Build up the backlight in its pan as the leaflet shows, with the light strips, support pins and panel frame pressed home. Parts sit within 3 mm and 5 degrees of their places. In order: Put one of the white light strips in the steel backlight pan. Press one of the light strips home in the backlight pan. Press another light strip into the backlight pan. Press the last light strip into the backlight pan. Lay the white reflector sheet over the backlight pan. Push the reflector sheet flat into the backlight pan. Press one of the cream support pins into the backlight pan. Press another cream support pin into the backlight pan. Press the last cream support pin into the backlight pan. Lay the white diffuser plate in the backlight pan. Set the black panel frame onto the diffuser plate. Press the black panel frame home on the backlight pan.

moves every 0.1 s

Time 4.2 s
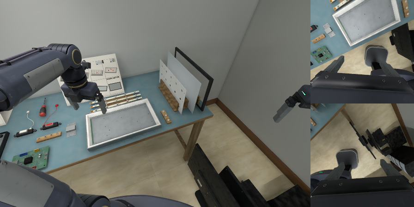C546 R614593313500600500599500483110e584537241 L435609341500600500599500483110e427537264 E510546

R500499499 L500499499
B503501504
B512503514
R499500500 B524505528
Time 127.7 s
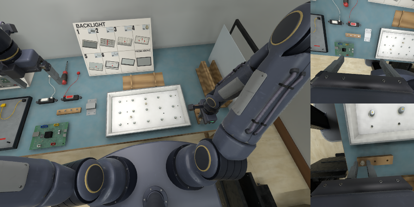C562 R562678315500600499486501599026e572542302 L402602319500600500599500515110e419530243 E492562

R501504499
R500501499
hold
R500500499500500500492
hold
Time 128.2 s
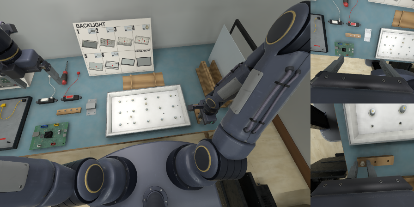C562 R562678315500600500486500599026e571543304 L402602319500600500599500515110e419530243 E492562

hold
hold
R500499499500500500492
hold
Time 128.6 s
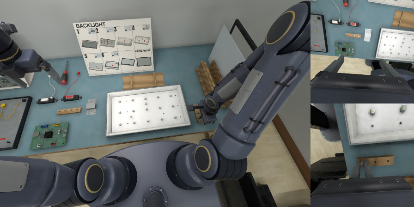C562 R562678315500600500486500599012e571543304 L402602319500600500599500515110e419530243 E492562

R500499499500500500495
hold
R500500499500500500495
hold
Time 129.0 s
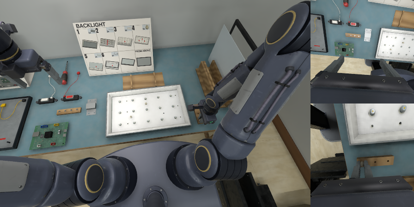C562 R562678315500600500486501599011e571543304 L402602319500600500599500515110e419530243 E492562

hold
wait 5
R500496499
R500493499
R500491499
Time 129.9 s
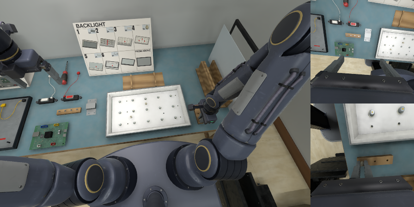C562 R562677315500600499486501599011e572542303 L402602319500600500599500515110e419530243 E492562

R499490499
R498484500
R494478500
R482478503
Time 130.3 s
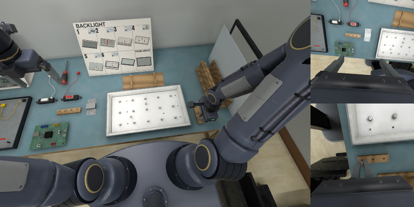C562 R560670316500600500486500599011e574538294 L402602319500600500599500515110e419530243 E492562

R469483507
R458492510
R452498510
R448501510
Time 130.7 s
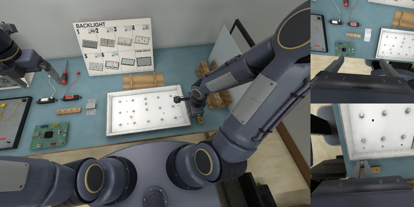C562 R543667320501600499486501599011e568537296 L402602319500600500599500515110e419530243 E492562

R447501510
R448502510
R448502511
R454506509
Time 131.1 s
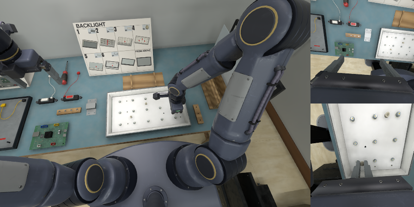C562 R521668324501600499486501599011e554539305 L402602319500600500599500515110e419530243 E492562

R463511507
R477517504
R488518502
R496512500
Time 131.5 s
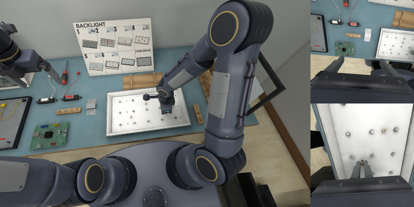C562 R513674326500600499486501599011e543544311 L402602319500600500599500515110e419530243 E492562

hold
R501500499
R501500499
hold
R501502500
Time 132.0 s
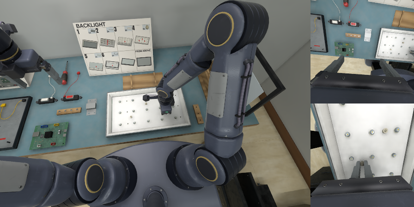C562 R512675326500600499486501599011e542545312 L402602319500600500599500515110e419530243 E492562

R502504499
R503505499
R502504499
R502504499
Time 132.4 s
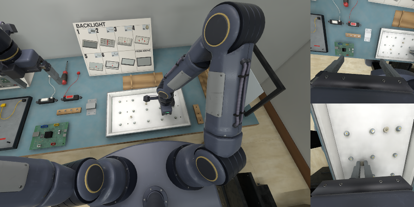C562 R513677326500600500486500599011e541546313 L402602319500600500599500515110e419530243 E492562

R501504499
R501504499
R501504499
R501504499
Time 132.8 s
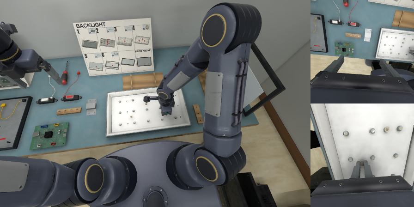C562 R513678326500600500486500599011e540547314 L402602319500600500599500515110e419530243 E492562

R501505499
R501505499
R501505498
R502505498
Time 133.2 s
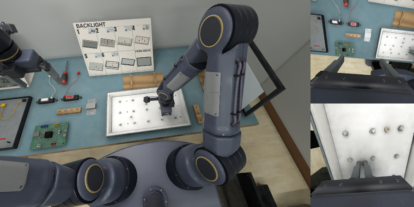C562 R513679326500600500486500599011e539548315 L402602319500600500599500515110e419530243 E492562

R502506498
R502507498
R502508499
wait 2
R502507499
R502505499
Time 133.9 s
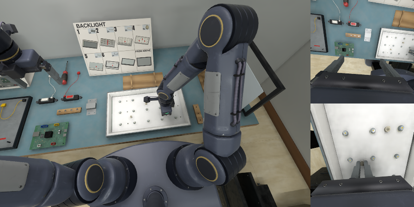C562 R513679327500600500486500599011e539548315 L402602319500600500599500515110e419530244 E492562

R502504498
R502502498500500500514
R502502498500500500508
hold
hold
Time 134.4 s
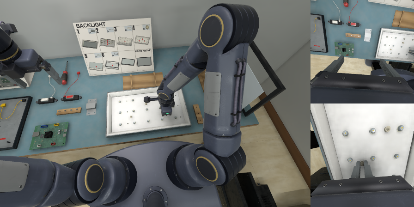C562 R513679326500600500486500599011e539547314 L402602319500600500599500515110e419530243 E492562

hold
hold
hold
hold
R500500500500500500497
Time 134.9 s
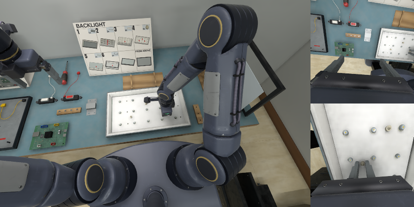C562 R513679326500600500486500599016e539548315 L402602319500600500599500515110e419530243 E492562

hold
R500500499500500500497
hold
hold
hold
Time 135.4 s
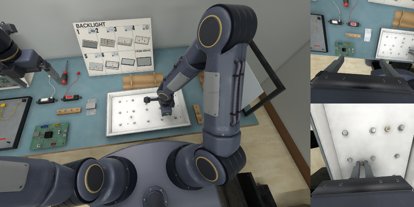C562 R513679326500600500486500599013e539548314 L402602319500600500599500515110e419530243 E492562

hold
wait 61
R501499499
R501498499
R501497499
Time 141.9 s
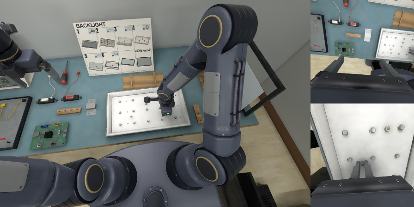C562 R513679326500600500486500599013e539547314 L402602319500600500599500515110e419530243 E492562

R500497498500500500497
R501497498500500500496
hold
R501499499
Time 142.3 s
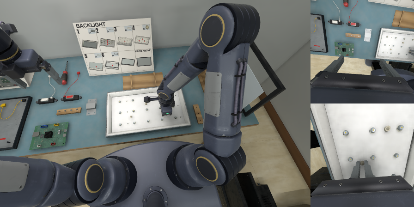C562 R513678326500600500486500599013e540547314 L402602319500600500599500515110e419530243 E492562

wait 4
R501499499
R501498499
hold
R501497499
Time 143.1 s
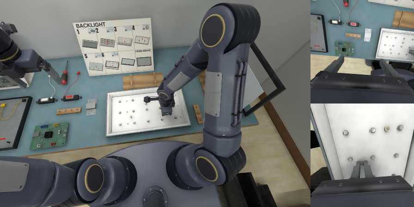C562 R513678326500600500486500599012e540547314 L402602319500600500599500515110e419530243 E492562

hold
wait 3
R500497499
hold
R500497499
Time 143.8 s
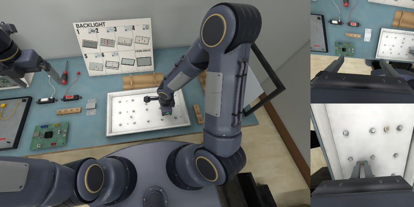C562 R513678326500600500486500599012e540547314 L402602319500600500599500515110e419530243 E492562

hold
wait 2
R500496499
R500494499
R501494499
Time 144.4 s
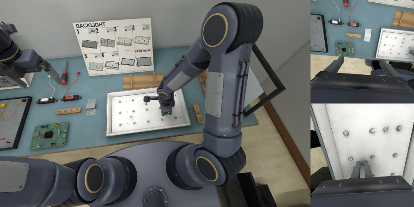C562 R513677326500600500486500599012e541546313 L402602319500600500599500515110e419530243 E492562

R501495499
R501496499
R501496499
hold
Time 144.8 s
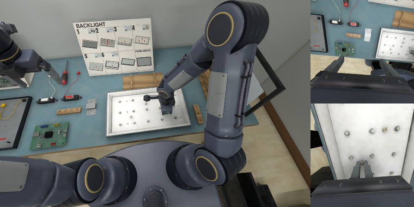C562 R513675326500600500486500599012e542545312 L402602319500600500599500515110e419530243 E492562

hold
R500499499
hold
R500499500500500500495
R500501500
R500502499
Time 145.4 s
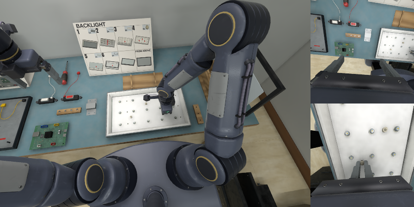C562 R513675326500600500486500599012e542545312 L402602319500600500599500515110e419530243 E492562

R500503499
R500503499
R500503500
R501503500
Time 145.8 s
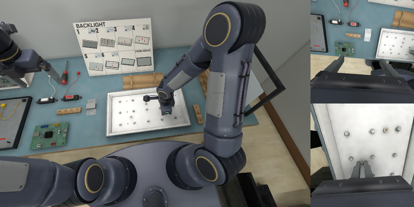C562 R513676326500600499486501599011e541546313 L402602319500600500599500515110e419530243 E492562

R501503500
R501503500
R501503500
R501504500
